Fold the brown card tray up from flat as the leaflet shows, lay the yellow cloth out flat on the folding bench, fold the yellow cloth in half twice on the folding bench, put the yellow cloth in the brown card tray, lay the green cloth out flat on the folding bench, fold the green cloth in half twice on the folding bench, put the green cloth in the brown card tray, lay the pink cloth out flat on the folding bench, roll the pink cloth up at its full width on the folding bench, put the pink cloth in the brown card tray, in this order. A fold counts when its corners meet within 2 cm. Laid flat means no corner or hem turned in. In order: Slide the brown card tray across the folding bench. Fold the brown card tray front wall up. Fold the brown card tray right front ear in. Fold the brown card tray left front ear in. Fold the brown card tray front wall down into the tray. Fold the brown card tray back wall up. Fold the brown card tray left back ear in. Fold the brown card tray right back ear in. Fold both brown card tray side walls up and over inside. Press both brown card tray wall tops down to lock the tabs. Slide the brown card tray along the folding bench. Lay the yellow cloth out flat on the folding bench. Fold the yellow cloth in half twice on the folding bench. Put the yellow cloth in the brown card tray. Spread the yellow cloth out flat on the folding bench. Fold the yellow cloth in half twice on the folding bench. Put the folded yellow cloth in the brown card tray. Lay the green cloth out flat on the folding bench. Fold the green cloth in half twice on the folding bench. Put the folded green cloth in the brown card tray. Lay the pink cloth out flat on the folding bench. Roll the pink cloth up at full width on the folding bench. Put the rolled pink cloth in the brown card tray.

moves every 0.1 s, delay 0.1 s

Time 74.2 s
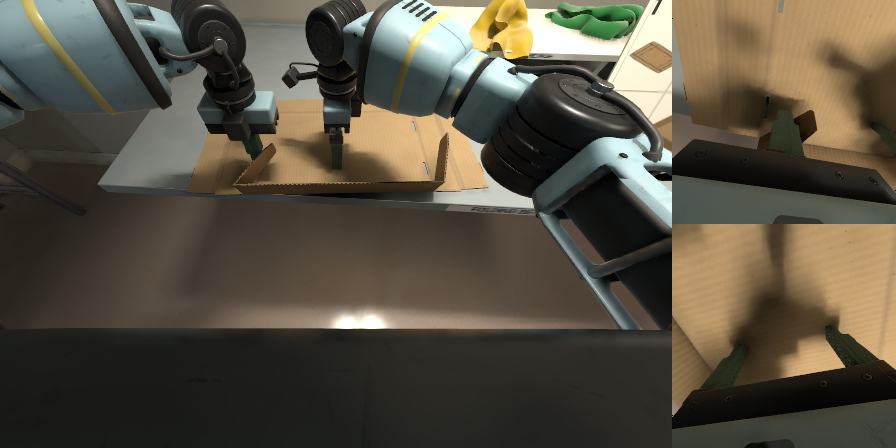C560 R501597354500600500501500600110e556545301 L459590339500600500600500499000e399533292 E500560

L463466499
L467471488
L471478479
L473482475
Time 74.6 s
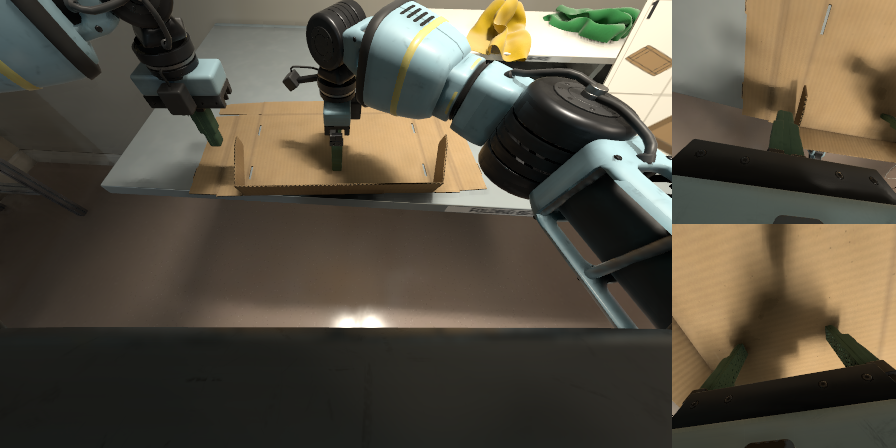C560 R501598355500600500501500600110e556545301 L444577336500600500600500499000e389529285 E500560

L475483477
L485490486
hold
hold
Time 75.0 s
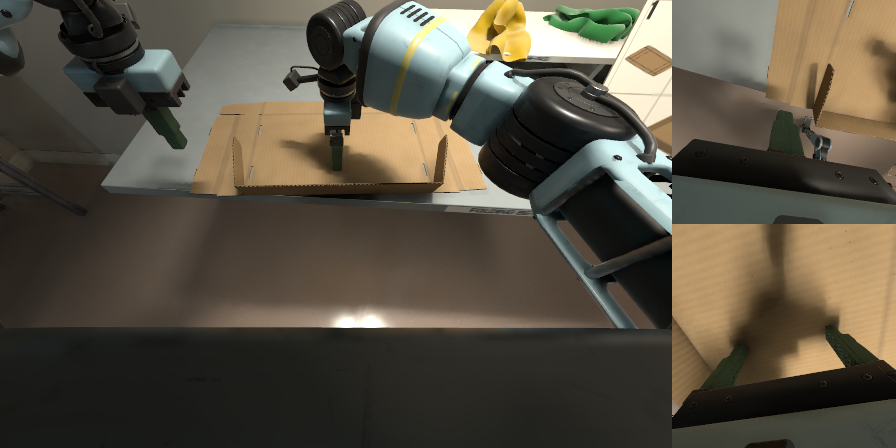C560 R501598355500600500501500600110e556545301 L435571328500600501600500499000e379527277 E500560

hold
hold
hold
R500509500500503500500
R500509499500506500500
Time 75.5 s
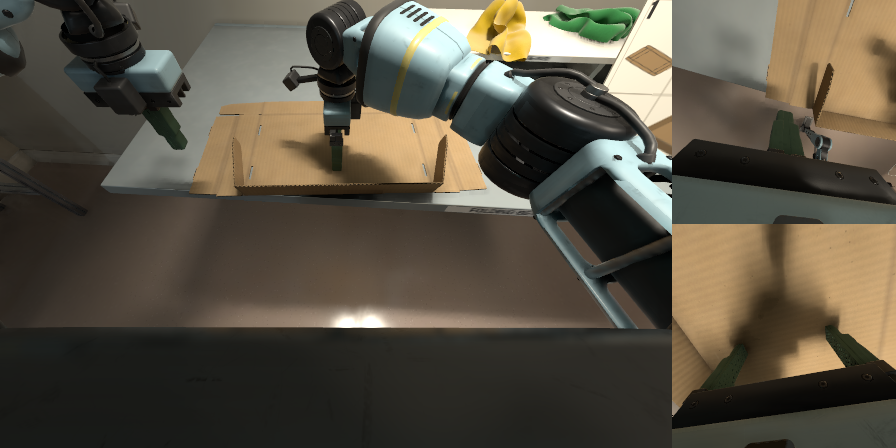C560 R501598355500600500501500600110e556545301 L435572328500600500600500499000e379527277 E500560

R500509499500512500500
R499509500500518500500
R499509500500520500500
R500509500500521500500
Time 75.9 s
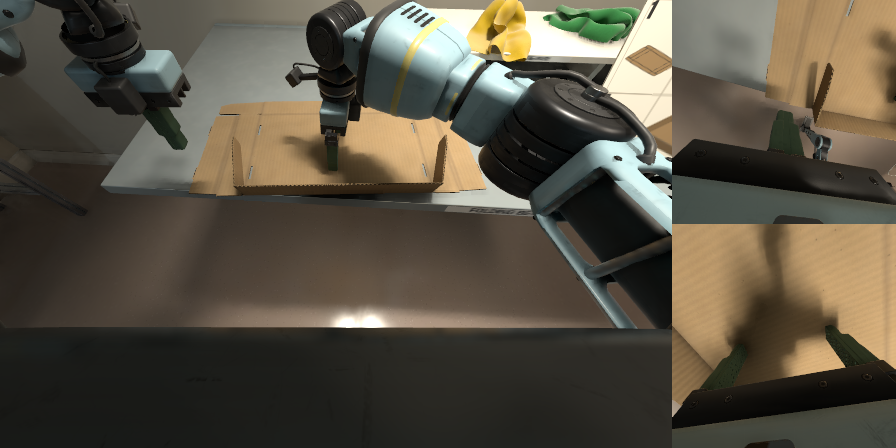C560 R501598355500600500518500598110e556546301 L436572328500600500600500499000e379527277 E500560

R500509500500521500500
R500509501500521500500 L500500501
R500509500500520500500
R501509500500521500500
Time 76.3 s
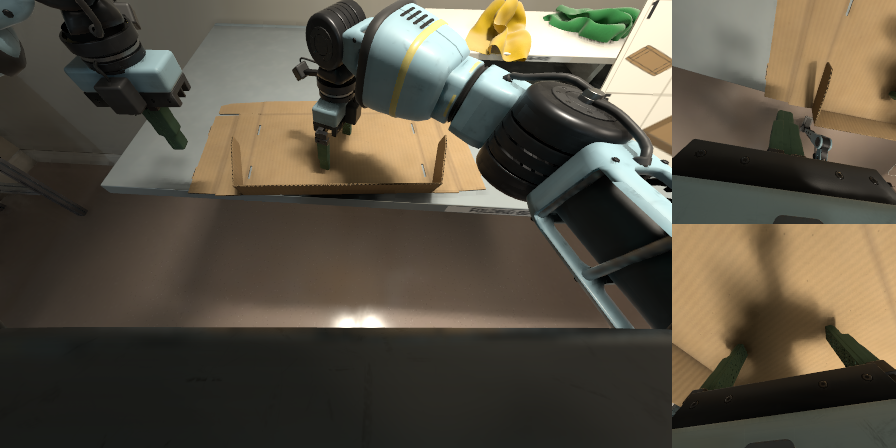C560 R500598355500600500544500590110e555546301 L436571328500600500600500499000e379527277 E500560

R501509500500521500500
R501509500500521500500e501502502
R500509501500522500500
R501509501500523500500
